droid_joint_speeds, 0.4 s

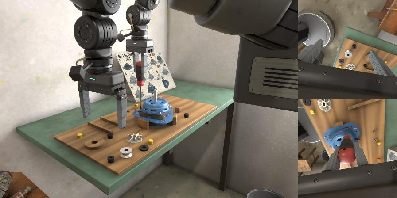R joints 121 4 -128 90 -55 31 -87, 557 -91 252, 0 -1 -100, 99 -15 0, 31. L joints 112 41 -114 130 -72 7 86, 421 271 205, 0 0 -100, 100 1 0, 110. Torso joints 768. Base. Camera 39 647 430, 51 -80 -32, -84 -54 -1

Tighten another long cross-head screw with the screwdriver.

[-0.07, 0.05, 0.09, -0.01, -0.09, -0.07, -1.11, 1.00, 0.01, 0.00, 0.00, -0.01, 0.00, 0.01, 0.00, 0.00, -0.004, 0.000, 0.000, 0.000]
